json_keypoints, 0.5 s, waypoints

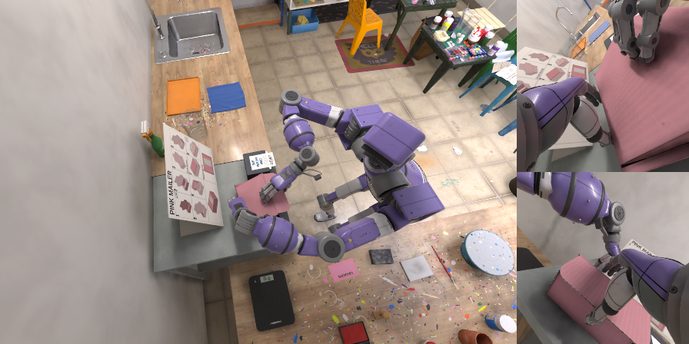R 502 -21 113, 42 15 -90, 84 30 44, 89, tips 16 -8 123, 21 97 125, 4 97 125, -12 97 121. L 657 -4 63, 12 1 -99, -12 99 -1, 70, tips 14 -5 124, 20 -89 125, 4 -90 125, -13 -90 122. Base. Camera 633 324 1065, -9 -44 -89, -97 25 -3
{"right": {"points": [451.8, -40.0, 220.8, 455.8, -38.0, 89.1, 548.0, -5.0, 137.7], "thumb": [16.4, -7.6, 123.4], "index": [20.8, 96.7, 125.2], "middle": [3.9, 96.7, 125.0], "ring": [-12.2, 97.3, 121.1]}, "left": {"points": [642.3, -4.4, 182.0, 651.6, 40.9, 62.5, 662.0, -48.3, 63.3], "thumb": [13.9, -4.6, 124.4], "index": [20.1, -89.2, 125.2], "middle": [3.7, -89.6, 125.3], "ring": [-12.7, -90.2, 121.7]}, "base": [0.0, 0.0, 0.000]}

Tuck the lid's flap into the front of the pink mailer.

{"right": {"points": [487.5, -35.4, 220.3, 495.0, -32.9, 91.6, 575.4, -3.9, 131.4], "thumb": [13.0, 1.6, 125.3], "index": [20.8, 96.6, 125.3], "ring": [-12.2, 97.2, 121.1]}, "left": {"points": [641.7, -4.1, 182.1, 651.0, 41.0, 62.4, 660.9, -48.4, 63.4], "thumb": [15.9, -4.4, 124.4], "index": [21.3, -89.3, 125.2], "middle": [3.7, -89.7, 125.4], "ring": [-12.7, -90.4, 121.7]}, "base": [0.0, 0.4, -0.001]}
